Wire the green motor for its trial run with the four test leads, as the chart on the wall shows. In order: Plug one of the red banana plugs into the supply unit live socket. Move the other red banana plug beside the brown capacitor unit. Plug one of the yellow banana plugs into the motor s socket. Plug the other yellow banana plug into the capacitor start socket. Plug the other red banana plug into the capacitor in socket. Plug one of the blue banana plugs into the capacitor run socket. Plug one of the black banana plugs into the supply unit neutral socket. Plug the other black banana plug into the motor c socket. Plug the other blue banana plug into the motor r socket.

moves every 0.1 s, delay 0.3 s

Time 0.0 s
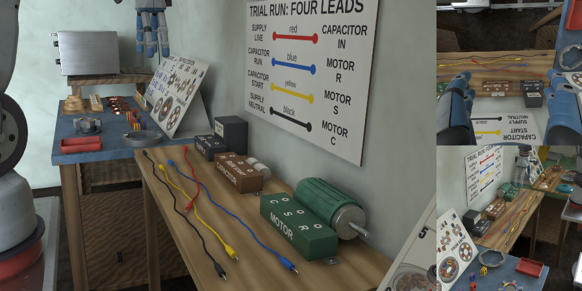C517 R458518505500600500467500594126t518426647i518574647m482574647r482426647e424438418

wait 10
B500503500
B500510500
B500521500
B500532500
B500542500
B500550501
B500557501
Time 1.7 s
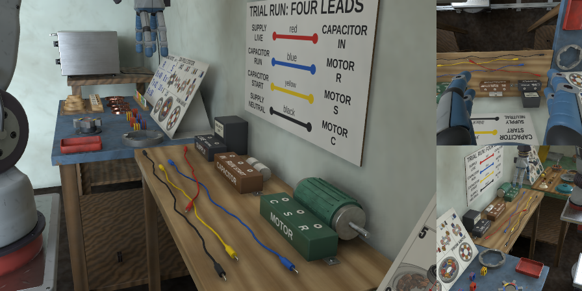C517 R456518512500600500467500594126t518426647i518574647m482574647r482426647e422438425

B500562501
B500567500
B500570500
B500571500
B500569501
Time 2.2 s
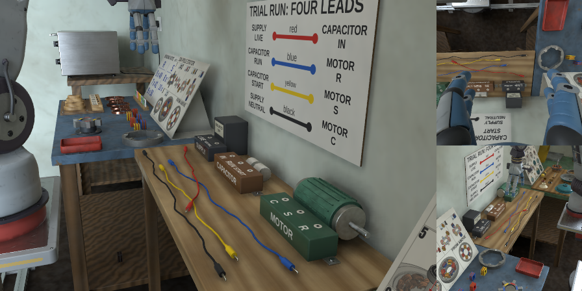C517 R446518541500600500467500594126t518426647i518574647m482574647r482426647e412438454

B500567501
B500563501
B500558500
B501551500
B501542500
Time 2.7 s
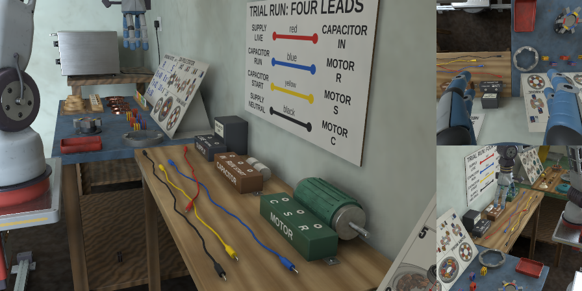C517 R433518575500600500466500594126t518426647i518574647m482574647r482426647e400438488

B500533500
B499523500
B500513500
hold
hold
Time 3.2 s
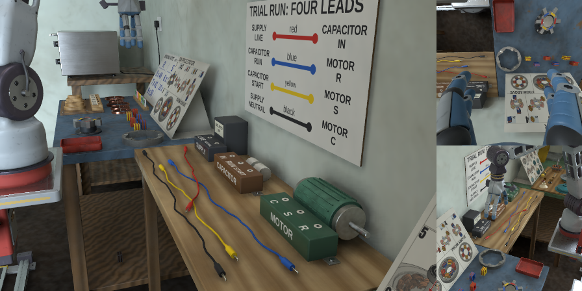C517 R426518595500600500467500594126t518426647i518574647m482574647r482426647e393438508

hold
hold
hold
R504505497500499500500t500502500i500499500m500499500r500501500
R508512494500498500500t500505500i500495500m500495500r500505500
R515522489500496500500t500508500i500492500m500492500r500508500
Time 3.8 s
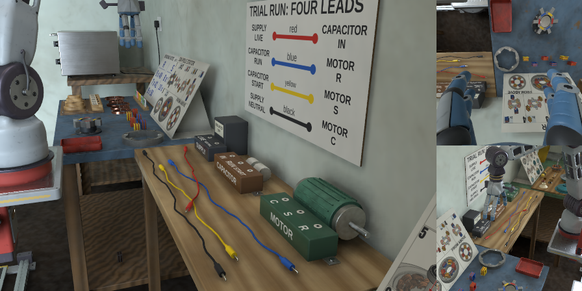C517 R426518595500600500466500594126t518426647i518574647m482574647r482426647e392438509

R521531485499494500500t500510500i500490500m500490500r500510500
R528539480499492500500t500510500i500489500m500489500r500511500
R531544477500491501500t500508500i500489500m500489500r500511500
R532545475500491500500t500506500i500489500m500489500r500511500
R531546474500491500500t500505500i500489500m500489500r500511500
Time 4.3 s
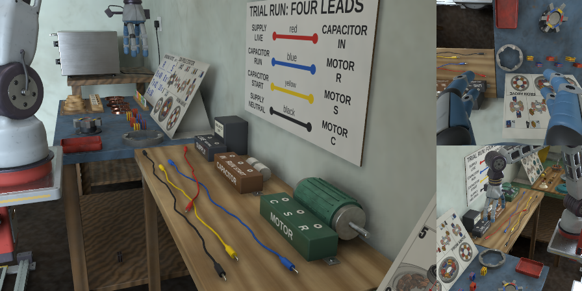C517 R433528590500600499460501592112t518436647i518564647m482564647r482436647e396439509

R531546475500491500500t500506500i500489500m500489500r500511500
R532547475500491500500t500507500i500489497m500489497r500511497
R531547477500491499500t500508499i500489492m500489492r500511492
R530547477501491499500t500508500i500489488m500489488r500511488
R529547478501492499500t500508496i500490486m500490486r500510486
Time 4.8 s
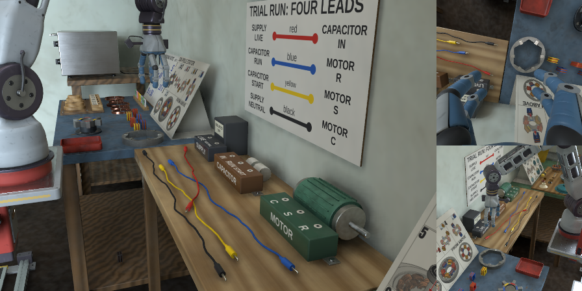C517 R450552577498600499445500584085t518446647i518548647m482548647r482452647e406442511

R528546479500492499500t500509493i500490490m500490490r500510490
R523541483500492499500t500509490i500490495m500490495r500510495
R519535487500493499500t500509488i500489499m500489499r500511499
R513525491501495499500t500509491i500493500m500493500r500507500
R509516494t500509494i500495500m500495500r500505500
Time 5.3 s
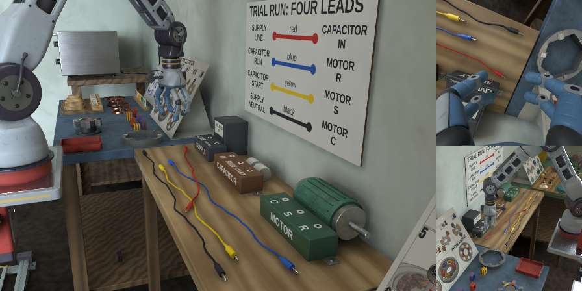C517 R465577566499600500433500574054t518460642i518530631m482530631r482470631e420450517

R504507497500499499500t500508498i500496500m500496500r500504500
Rt500507499
Rt500505500
Rt500506500
Rt500503499i500495498m500495498r500505498
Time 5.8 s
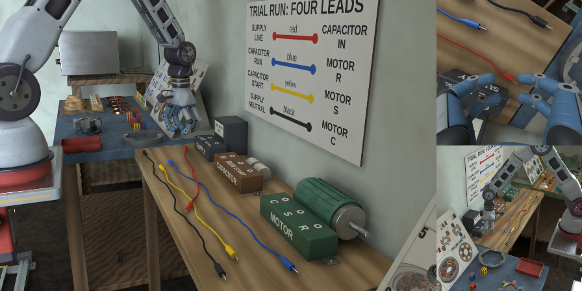C517 R471587562500600500428500570031t518474631i518521631m482521631r482479631e425453519

Rt500501500i500499500m500499500r500501500
hold
Rt500502501i500502501m500502501r500498501
R500500499500501500500t500502500
R501503498500506500500i500501500m500501500r500499500
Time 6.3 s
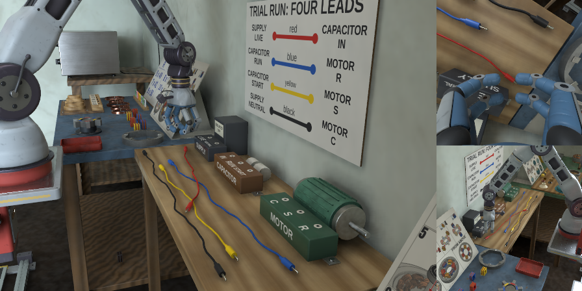C517 R470587562500600500428500570023t518479631i518518631m482518631r482482631e425453519

R502507496500513500500
R503512494500524501500
R504516492500532500500
R504520492500534500500
R503521493500530500500
R503522495500520500500
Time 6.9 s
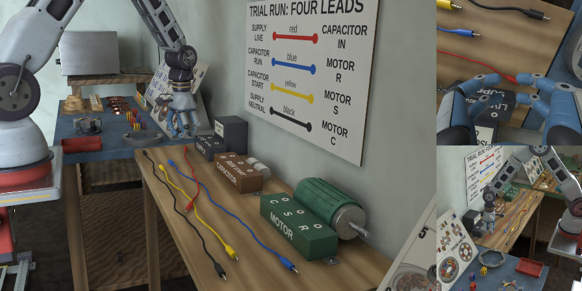C517 R472591560500600500454500589022t518481631i518519631m482519631r482481631e428455519

R502522498500510500500
R499517499
R495510498
R487504495500499500500
R481501493500498500500
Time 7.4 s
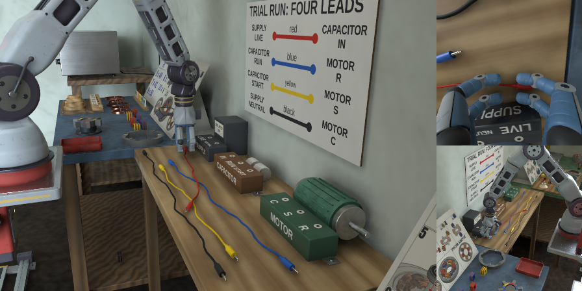C517 R473602558500600500484500599022t518481631i518519631m482519631r482481631e434461523

R479496493500497500500
R482492495500495500500
R488487498500487500500
R495484502500477500500
R498485506500467500500
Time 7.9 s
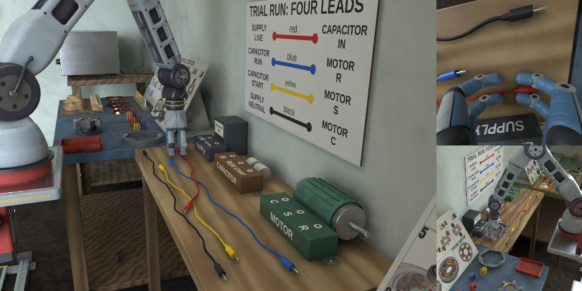C517 R464602555500600500479500598022t518481631i518519631m482519631r482481631e429457522

R499487508500461501500
R499489508499458501500
R499489509500457500500
R499489510500457500500
R500488511500457500500
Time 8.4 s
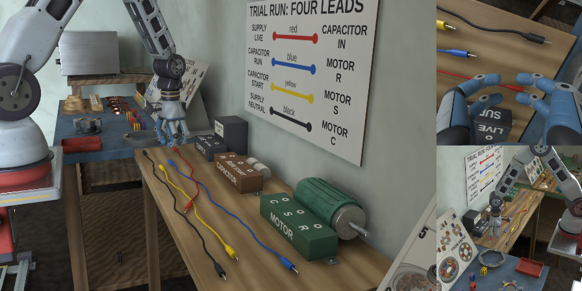C517 R463594557499600500428500570022t518481631i518519631m482519631r482481631e425454520

R501489512500458500500
R501489512501460500500
R501492510500468500500
R501494507500478500500
R500497503500489500500
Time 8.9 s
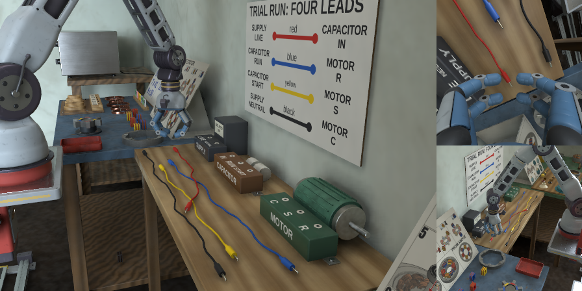C517 R463589563500600500400500501022t518481631i518519631m482519631r482481631e422452520

hold
R500500500
hold
hold
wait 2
R502505496500499500500
